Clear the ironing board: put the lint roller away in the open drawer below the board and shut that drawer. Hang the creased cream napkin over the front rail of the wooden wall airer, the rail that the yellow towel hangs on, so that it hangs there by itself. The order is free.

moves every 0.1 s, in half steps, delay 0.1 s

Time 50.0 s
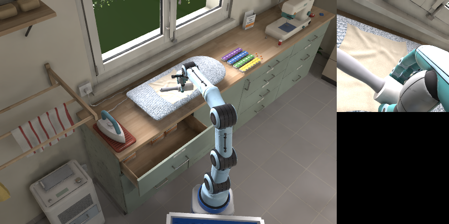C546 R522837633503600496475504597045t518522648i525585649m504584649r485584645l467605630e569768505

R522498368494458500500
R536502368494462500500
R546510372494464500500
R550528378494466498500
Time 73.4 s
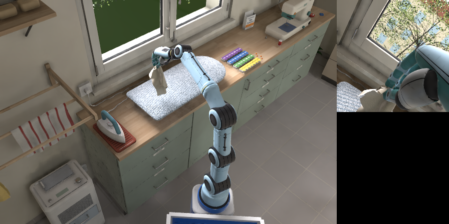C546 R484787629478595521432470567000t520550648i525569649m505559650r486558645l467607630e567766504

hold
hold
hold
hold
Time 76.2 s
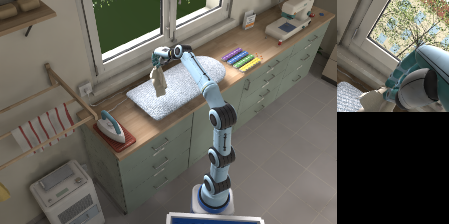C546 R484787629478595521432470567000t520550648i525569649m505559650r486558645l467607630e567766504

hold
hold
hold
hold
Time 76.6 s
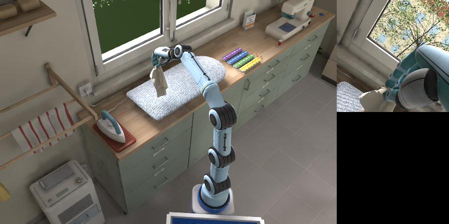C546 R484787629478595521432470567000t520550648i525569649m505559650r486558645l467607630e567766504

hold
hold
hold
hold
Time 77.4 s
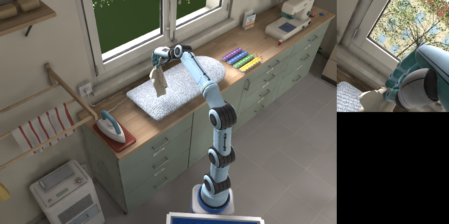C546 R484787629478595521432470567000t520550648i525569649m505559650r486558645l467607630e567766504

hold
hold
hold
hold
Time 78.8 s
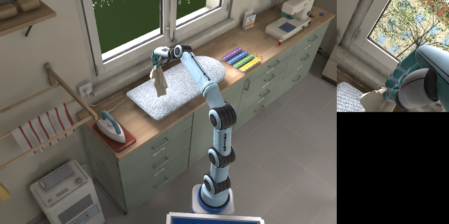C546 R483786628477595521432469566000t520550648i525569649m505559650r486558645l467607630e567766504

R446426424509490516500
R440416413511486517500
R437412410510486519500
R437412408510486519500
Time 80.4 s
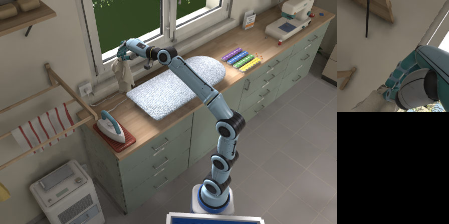C546 R441730571436571529438430535000t520550648i525569649m505559650r486558645l467607630e574765490

R434414406512484521500
R431418408512484521500
R427424406510484520500
R423430405510484520500
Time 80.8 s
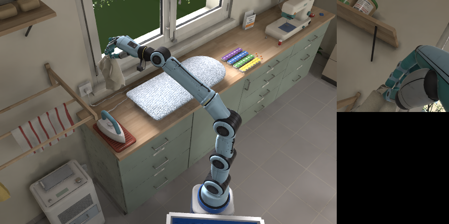C546 R430716556427562528443421525000t520550648i525569649m505559650r486558645l467607630e570765492

R420436404508484520500
R413444403508484520500
R410452402508484520500
R406460401506484519500
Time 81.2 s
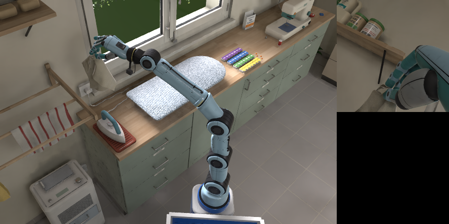C546 R417705540419553525450415517000t520550648i525569649m505559650r486558645l467607630e563766494

R403468402506484519500
R399478403504482518500
R397486402504482518500
R394494403504482518500
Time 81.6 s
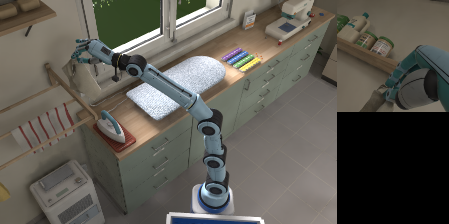C546 R401699524412544519458410510000t520550648i525569649m505559650r486558645l467607630e551767496

R392500404504482518500
R392504404502482518500
R391508406502484518500
R393518407500486513500
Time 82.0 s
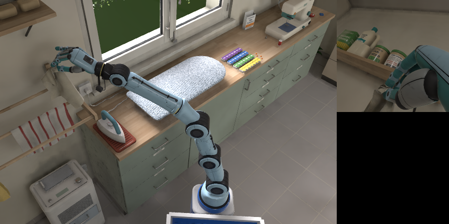C546 R383698508407535511465406504000t520551648i525569649m505559650r486558645l467607630e537771495

R397534408
R411558417498498495500
R427582430496504486500
R450602450496512475500
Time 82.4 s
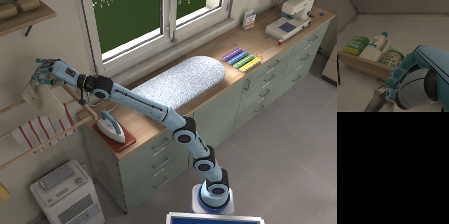C546 R367704493406533507467406503000t520551648i525569649m505559650r486558645l467607630e521777492

R468614465494518468500
R481620476494522462500
R490622481493524459500
R495620479492526457500
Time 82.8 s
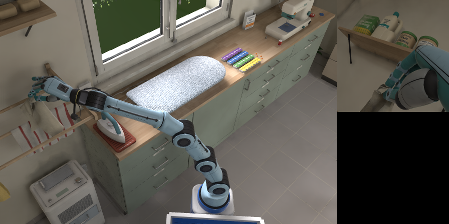C546 R362723488414549514452413510000t520551648i525569649m505559650r486558645l467607630e519778487

R501614473492526457500
R520588456491526461500
R540562440492526463500
R558538427490524469500
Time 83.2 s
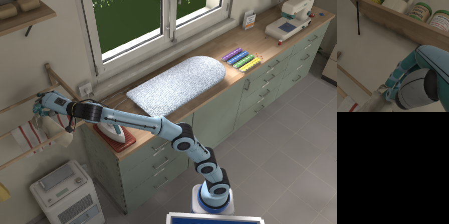C546 R363742483430568523436427522000t520551648i525569649m505559650r486558645l467607630e518779482

R565528423491522471500
R566532422492520476500
R564538423491518478500
R560548428490518480500
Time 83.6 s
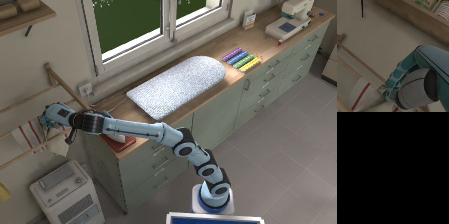C546 R374748471444578527429438534000t520551648i525569649m505559650r486558645l467607630e518780475

R555558435490516480500
R547574445491516482500
R539584456491516482500
R526594469491514482500
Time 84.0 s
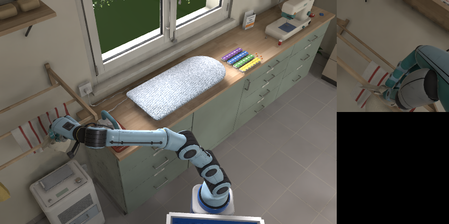C546 R383758461454585527428447544000t520551648i525569649m505559650r486558645l467607630e522779470

R513600481491512484500
R505590491492510487500
R500574500493508489500
R497548501
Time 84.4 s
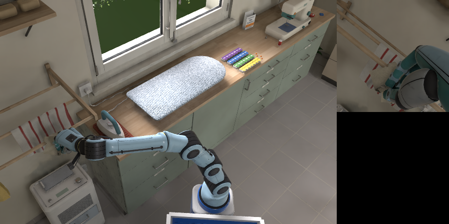C546 R386774458463589526427455551000t520551648i525569649m505559650r486558645l467607630e525778470

R499524502
hold
hold
hold
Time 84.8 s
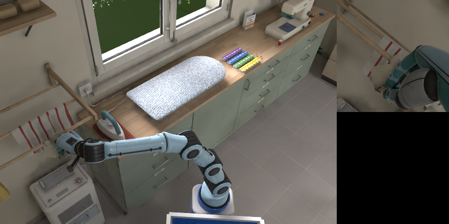C546 R386778458465590525427457553000t520551648i525569649m505559650r486558645l467607630e525778470

hold
hold
hold
hold
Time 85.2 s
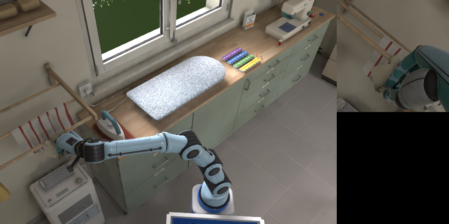C546 R386778458466590525427457553000t520551648i525569649m505559650r486558645l467607630e525778470

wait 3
Rt499513495m500494497
R503500499t498503498i500501500m500503499r499509501l500497501
Rt498484501i500513501m500516501r498521502l500495501
R503498497t497471500i500521500m500529500r499526500l501487501
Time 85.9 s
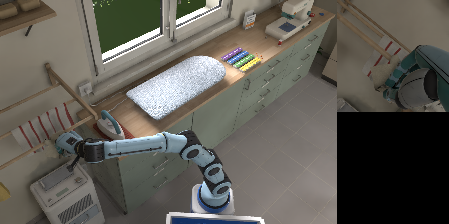C546 R386778458466590525427457553000t520551648i525570649m504560650r485560645l467606630e525778470

Rt498470501m500525500r500527500l500493500
R503498497i500510500m500514499r500515499l500496499
Rt500493500m500507499r501507499
R506500496l500499499
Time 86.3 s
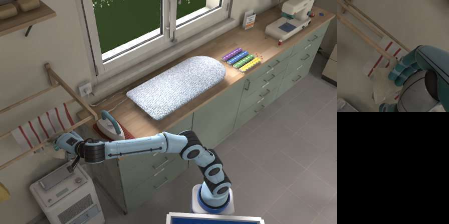C546 R386778458466590525427457553050t518521648i525590649m504588650r484591646l467596631e525778470

R519496488
R536490477
R558482463
R574480454
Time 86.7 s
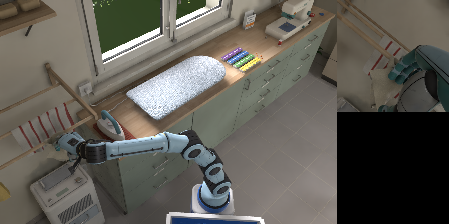C546 R389778456465590525427457553054t518519648i525591649m504592649r485592645l467595630e527777470

R585476445
R587476446
R579478452
R565482460
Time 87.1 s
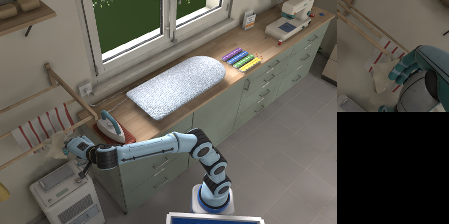C546 R402774448465590525427457553054t518519648i525591649m504592649r485592645l467595630e536774469

R541490474
hold
R506498496
R501500498
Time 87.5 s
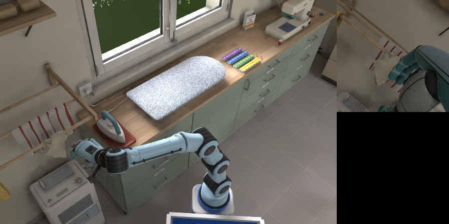C546 R410772443465590525427457553054t518519648i525591649m504592649r485592645l467595630e541772470

hold
hold
hold
hold
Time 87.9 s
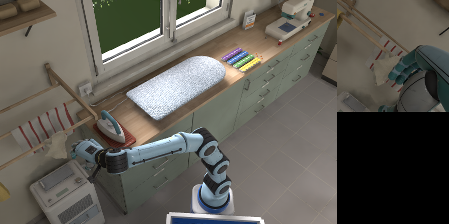C546 R410772443466590525427457553054t518519648i525591649m504592649r485592645l467595630e541772469

hold
hold
hold
hold
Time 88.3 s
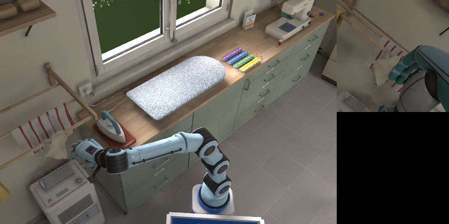C546 R410772443466590525427457553054t518519648i525591649m504592649r485592645l467595630e541772469

hold
hold
hold
hold
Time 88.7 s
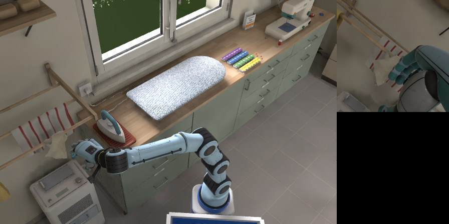C546 R410772443466590525427457553054t518519648i525591649m504592649r485592645l467595630e541772469

hold
hold
hold
hold
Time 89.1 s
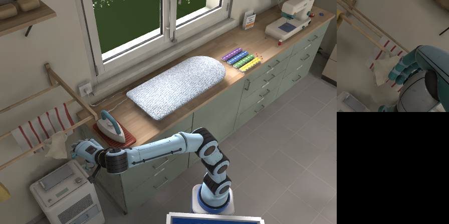C546 R410772443466590525427457553054t518519648i525591649m504592649r485592645l467595630e541772469

done
